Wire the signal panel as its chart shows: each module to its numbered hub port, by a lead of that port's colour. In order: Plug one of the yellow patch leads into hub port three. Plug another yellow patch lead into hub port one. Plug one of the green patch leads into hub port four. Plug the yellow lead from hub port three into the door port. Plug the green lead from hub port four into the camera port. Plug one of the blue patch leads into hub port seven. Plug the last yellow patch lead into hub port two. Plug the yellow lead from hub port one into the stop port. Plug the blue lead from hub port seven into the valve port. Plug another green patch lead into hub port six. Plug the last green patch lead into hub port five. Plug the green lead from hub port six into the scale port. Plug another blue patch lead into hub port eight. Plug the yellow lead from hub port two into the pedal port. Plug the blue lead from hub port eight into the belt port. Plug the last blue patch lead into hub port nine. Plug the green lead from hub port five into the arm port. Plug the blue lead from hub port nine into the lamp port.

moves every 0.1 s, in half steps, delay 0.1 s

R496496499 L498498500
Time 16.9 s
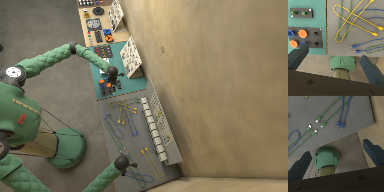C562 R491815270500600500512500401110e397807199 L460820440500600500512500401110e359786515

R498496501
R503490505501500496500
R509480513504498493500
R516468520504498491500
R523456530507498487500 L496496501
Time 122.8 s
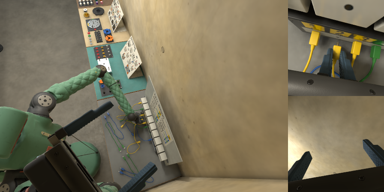C562 R500564268576500565560536429110e478685232 L531895384547587515531500405015e426794460

L512494503
L514496503
L516496504502500499500
L517496506
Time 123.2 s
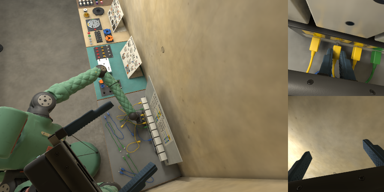C562 R500564268576500565560536429110e478685232 L533895386547587515531500405015e427794460

L515496506
hold
L504496501
L500496500
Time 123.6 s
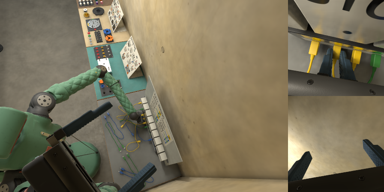C562 R500564268576500565560536429110e478686232 L535895386547587515531500405015e427794459

L498496500
L496496499
hold
hold
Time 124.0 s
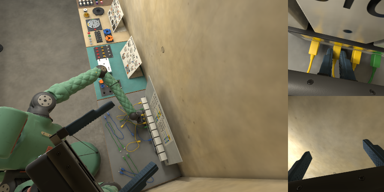C562 R501564268576500565560536429110e478685232 L535895386547587516531500405015e427795459

hold
L496496499500500500516
Le512498493
hold
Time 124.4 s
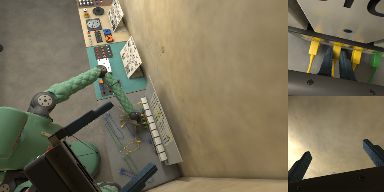C562 R500564268576500565560536429110e478685232 L535895386548587515531500405015e427795459

hold
L497492497
L491480494
L482464491500502500500
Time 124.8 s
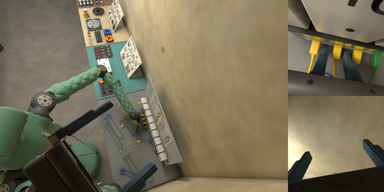C562 R500564268576500565560536429110e478685232 L534895386547587515531500405031e427794460

L468442488500508500500
L458424488500518500500
L456418487500534502500e475448535
L456420487499552504500
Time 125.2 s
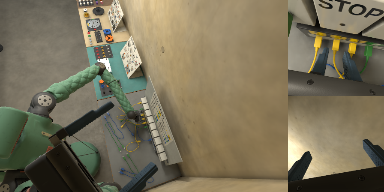C562 R501564268576500565560536429110e478685232 L529885384548587512525500403031e423789464

L460430488501562506500
L460440488501564506500
L462448487501564504500
L462460487501564504500
